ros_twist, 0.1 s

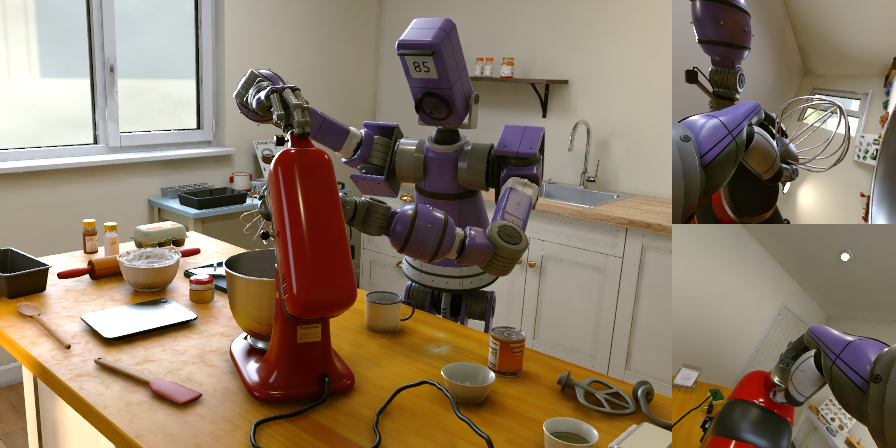R 688 -106 464, 45 53 -72, 53 49 69, 28, tips 16 21 125, 24 64 125, 9 64 125, -11 43 55. L 625 -189 311, 92 -33 -20, 8 66 -75, 42, tips 15 -18 124, 21 -79 125, 4 -72 124, -13 -74 121. Base. Camera 1748 428 587, -89 -38 -23, -40 92 3

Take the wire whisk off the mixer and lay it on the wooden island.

right_twist: {linear: {x: 0.000, y: 0.000, z: 0.000}, angular: {x: 0.00, y: 0.00, z: 0.00}}
right_gripper: {position: 0.014}
right_thumb: {thumb_x: 0.000, thumb_y: 0.000, thumb_z: 0.000}
right_index: {index_x: 0.000, index_y: 0.000, index_z: 0.000}
right_middle: {middle_x: 0.000, middle_y: 0.000, middle_z: 0.000}
right_ring: {ring_x: 0.000, ring_y: 0.000, ring_z: 0.000}
left_twist: {linear: {x: -0.009, y: -0.013, z: -0.007}, angular: {x: 0.00, y: 0.00, z: 0.00}}
left_gripper: {position: 0.027}
left_thumb: {thumb_x: 0.000, thumb_y: 0.000, thumb_z: 0.000}
left_index: {index_x: 0.000, index_y: 0.000, index_z: 0.000}
left_middle: {middle_x: 0.000, middle_y: 0.000, middle_z: 0.000}
left_ring: {ring_x: 0.000, ring_y: 0.000, ring_z: 0.000}
cmd_vel: {linear: {x: 0.000, y: 0.000}, angular: {z: 0.00}}
